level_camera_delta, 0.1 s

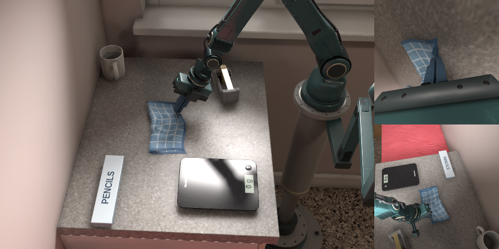R -31 1025 995, -46 88 -6, 88 47 11, 2. Camera 1909, 0 74 67, 100 0 0

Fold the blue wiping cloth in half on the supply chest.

R504502501500500500520
